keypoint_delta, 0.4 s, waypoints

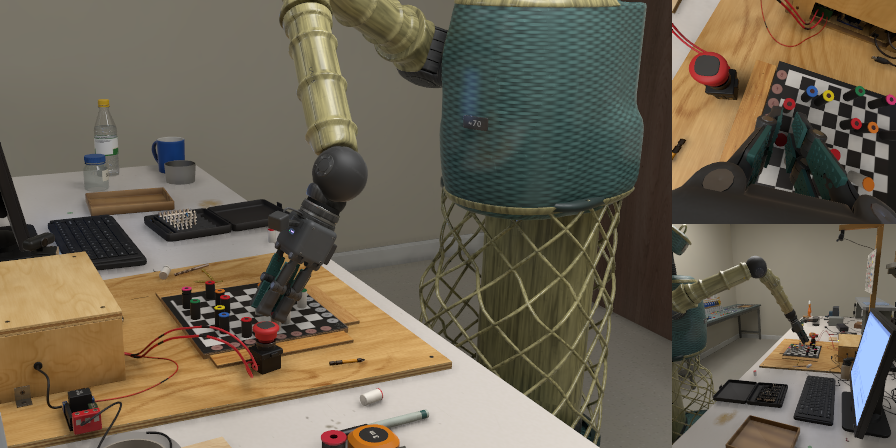R -95 506 1245, -46 86 -22, -43 0 90, 16. Camera 562, 0 29 96, 100 -1 0

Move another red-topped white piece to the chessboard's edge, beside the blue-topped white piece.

R500501500506501486493501514
